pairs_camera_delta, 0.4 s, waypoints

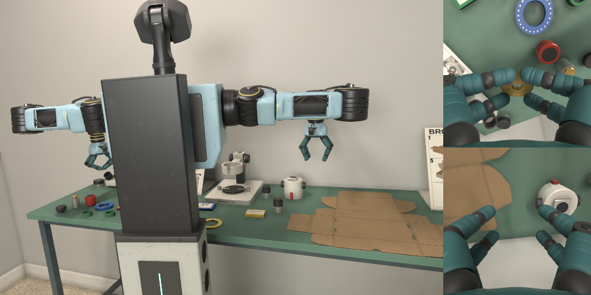R 365 35 1204, 7 98 20, -88 -3 47, 50, tips 19 -33 131, 19 33 131, -19 33 131, -19 -32 131. L -522 105 1370, 7 98 20, -79 18 -59, 3, tips 19 10 106, 19 -9 105, -19 -16 111, -19 15 110. Base. Camera 1262, -7 -98 -20

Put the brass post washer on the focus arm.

R: position x=+2 y=+1 z=-2 rotation rx=+0.1 ry=+0.0 rz=+0.2 grip=-1 thumb thumb_x=+0 thumb_y=+0 thumb_z=+0 index index_x=+0 index_y=+0 index_z=+0 middle middle_x=+0 middle_y=+0 middle_z=+0 ring ring_x=+0 ring_y=-1 ring_z=+0 | L: position x=+1 y=-1 z=-2 rotation rx=+0.0 ry=+0.0 rz=+0.1 grip=-3 thumb thumb_x=+0 thumb_y=-4 thumb_z=-2 index index_x=+0 index_y=+2 index_z=+1 middle middle_x=+0 middle_y=+14 middle_z=-11 ring ring_x=+0 ring_y=-14 ring_z=-11 | base forward=-21 left=-76 turn_left=-9.8
